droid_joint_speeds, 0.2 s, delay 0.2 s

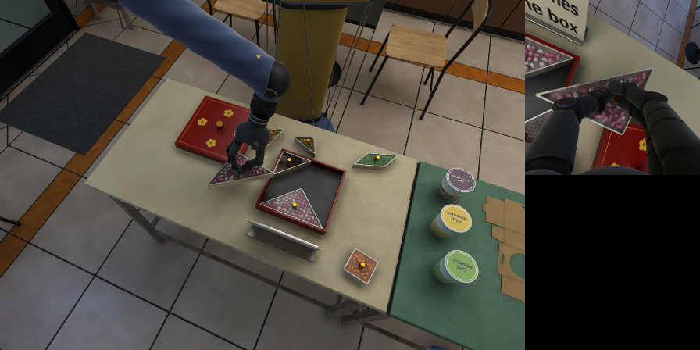R joints 91 37 -122 114 -75 -39 -97, 713 -294 934, 38 -31 -87, -10 -95 30, 0, tips 0 -8 174, 15 2 174, -15 20 178. Torso joints 880. Base. Camera 1228 -214 1817, -48 -1 -88, -1 100 0

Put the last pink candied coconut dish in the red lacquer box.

[0.00, -0.17, 0.01, 0.12, 0.15, -0.08, -0.42, 1.00, 0.000, 0.000, 0.000, 0.000, 0.000, 0.000, 0.000, 0.000, 0.000, -0.007, 0.000, 0.000, 0.00]
